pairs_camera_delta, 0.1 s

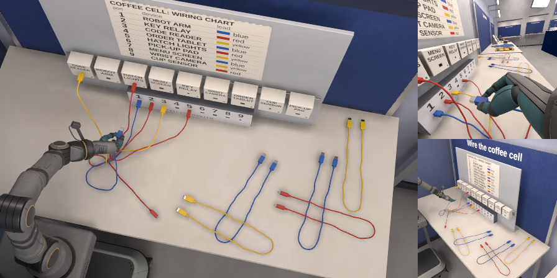R -297 -10 1729, 29 -43 86, 93 34 -14, 4, tips 13 27 105, 14 49 106, 6 38 53. Base. Camera 1755, 0 -37 -93

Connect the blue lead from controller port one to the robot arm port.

position x=-53 y=-31 z=-14 rotation rx=-0.3 ry=-2.9 rz=-6.4 grip=-4 thumb thumb_x=+2 thumb_y=+15 thumb_z=-5 index index_x=+2 index_y=-15 index_z=-6 middle middle_x=+0 middle_y=+0 middle_z=+0 | base forward=+0 left=+0 turn_left=+0.0
